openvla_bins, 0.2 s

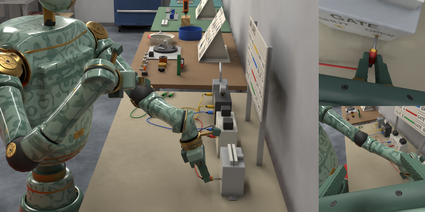R -91 -62 1392, 27 4 96, 96 -4 -27, 110. L 152 229 1572, 38 87 32, -6 37 -93, 14. Base. Camera 851, 0 -93 -37

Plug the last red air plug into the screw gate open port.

128 128 128 128 128 128 255 133 127 128 128 128 128 0 128 128 128
